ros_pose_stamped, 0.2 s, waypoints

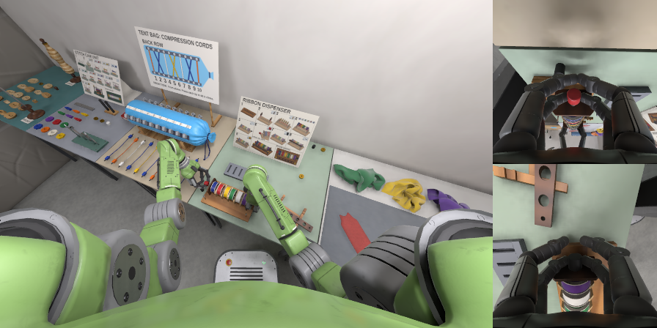R 368 -43 55, -2 -5 -100, -92 40 0, 15, tips 18 -16 146, 18 15 146, -18 17 147, -18 -17 147. L 483 222 46, -19 -43 -88, 92 -39 0, 0, tips 18 9 141, 18 -2 139, -18 -17 145, -18 15 144. Base. Head 0 57. Camera 103 1 817, 54 0 -84, 0 -100 0
right_pose: {position: {x: 0.3676, y: -0.0431, z: 0.0554}, orientation: {x: 0.548, y: -0.836, z: 0.014, w: 0.024}}
right_gripper: {position: 0.0149}
right_thumb: {thumb_x: 0.0184, thumb_y: -0.0156, thumb_z: 0.1464}
right_index: {index_x: 0.0184, index_y: 0.0153, index_z: 0.1465}
right_middle: {middle_x: -0.0184, middle_y: 0.0165, middle_z: 0.1466}
right_ring: {ring_x: -0.0184, ring_y: -0.0165, ring_z: 0.1466}
left_pose: {position: {x: 0.4828, y: 0.2222, z: 0.0455}, orientation: {x: 0.810, y: 0.535, z: -0.202, w: 0.131}}
left_gripper: {position: 0.0000}
left_thumb: {thumb_x: 0.0183, thumb_y: 0.0087, thumb_z: 0.1412}
left_index: {index_x: 0.0184, index_y: -0.0018, index_z: 0.1390}
left_middle: {middle_x: -0.0184, middle_y: -0.0168, middle_z: 0.1446}
left_ring: {ring_x: -0.0184, ring_y: 0.0150, ring_z: 0.1442}
base: {forward: 0.0000, left: 0.0000, turn_left: 0.000}
head: {pan: 0.001, tilt: 0.999}

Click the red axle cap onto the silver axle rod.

right_pose: {position: {x: 0.3677, y: -0.0430, z: 0.0550}, orientation: {x: 0.548, y: -0.836, z: 0.014, w: 0.024}}
right_gripper: {position: 0.0152}
right_thumb: {thumb_x: 0.0184, thumb_y: -0.0158, thumb_z: 0.1465}
right_index: {index_x: 0.0184, index_y: 0.0157, index_z: 0.1466}
right_middle: {middle_x: -0.0184, middle_y: -0.0194, middle_z: 0.1266}
right_ring: {ring_x: -0.0184, ring_y: 0.0194, ring_z: 0.1266}
left_pose: {position: {x: 0.4812, y: 0.2187, z: 0.0448}, orientation: {x: 0.810, y: 0.534, z: -0.202, w: 0.132}}
left_thumb: {thumb_x: 0.0183, thumb_y: -0.0001, thumb_z: 0.1364}
left_index: {index_x: 0.0184, index_y: 0.0110, index_z: 0.1319}
left_middle: {middle_x: -0.0184, middle_y: 0.0131, middle_z: 0.1287}
left_ring: {ring_x: -0.0184, ring_y: -0.0132, ring_z: 0.1286}
base: {forward: 0.0000, left: -0.0001, turn_left: 0.000}
head: {pan: -0.001, tilt: 0.999}
